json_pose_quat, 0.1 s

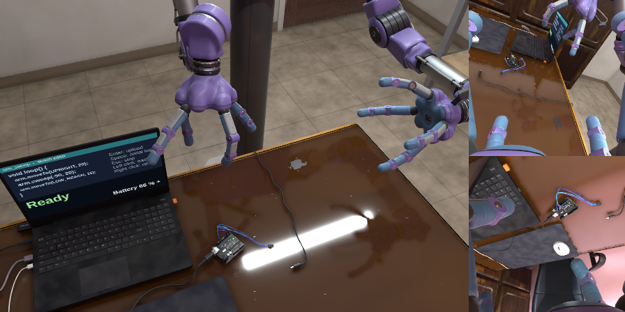R 607 -251 222, 35 -9 -93, 82 52 25, 115, tips 0 -67 179, 146 0 157, 0 67 179, -145 0 158. L 640 174 245, 2 -100 -7, -38 -8 92, 195, tips 0 110 179, 110 0 179, 0 -109 179, -110 0 179. Camera 1271 -327 904, -67 14 -73, 20 98 1
{"right": {"position": [0.607, -0.251, 0.222], "rotation": [0.177, 0.489, 0.853, 0.047], "gripper": 0.115, "thumb": [0.000, -0.067, 0.179], "index": [0.146, 0.000, 0.157], "middle": [0.000, 0.067, 0.179], "ring": [-0.145, 0.000, 0.158]}, "left": {"position": [0.640, 0.174, 0.245], "rotation": [0.667, 0.720, -0.133, 0.139], "gripper": 0.195, "thumb": [0.000, 0.110, 0.179], "index": [0.110, 0.000, 0.179], "middle": [0.000, -0.109, 0.179], "ring": [-0.110, 0.000, 0.179]}}

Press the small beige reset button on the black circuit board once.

{"right": {"position": [0.641, -0.222, 0.205], "rotation": [0.145, 0.435, 0.888, 0.040], "ring": [-0.146, 0.000, 0.157]}, "left": {"position": [0.639, 0.180, 0.246], "rotation": [0.667, 0.720, -0.134, 0.138], "middle": [0.000, -0.110, 0.179]}}
